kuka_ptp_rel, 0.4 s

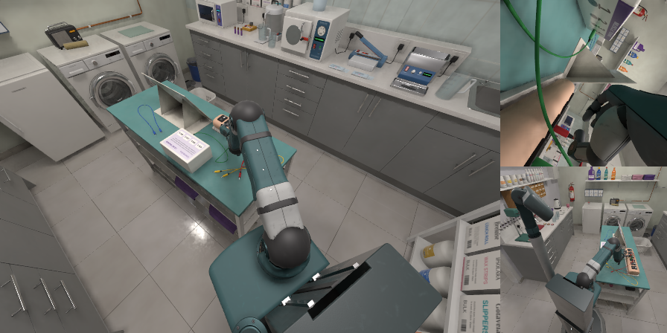R joints 13 60 94 -56 -78, 760 -194 121, 62 -75 -25, 78 62 6, 9, tips 18 29 106, 18 64 108, 6 43 74. Torso joints 668. Base. Head -31 53. Camera 4 135 812, 52 -31 -80, -51 -86 0

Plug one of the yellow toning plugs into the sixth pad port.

PTP_REL {A1 -3.79, A2 -17.46, A3 18.05, A4 9.03, A5 12.20}
GRIP(8.8)
